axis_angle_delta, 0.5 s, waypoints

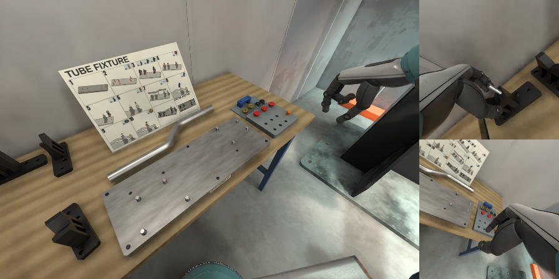R 401 -358 1097, 0 1 -100, 98 18 0, 14, tips 15 26 124, 15 68 126, 6 44 74. L 542 602 956, 0 0 -100, -86 -51 0, 46, tips 15 -17 124, 24 -77 125, 6 -78 125. Base. Camera 154 -13 1337, 66 -11 -75, -17 -99 0

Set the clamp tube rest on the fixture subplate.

right position: 0.0 0.0 0.0; gripper: 1.4; thumb: 0.0 0.0 0.0; index: 0.0 0.0 0.0; middle: 0.0 0.0 0.0
left position: 0.0 -0.1 -2.9; gripper: 2.9; thumb: 0.0 -0.8 0.0; index: 0.0 1.0 0.0; middle: 0.1 1.0 0.0
base: 0.0 0.0 0.0
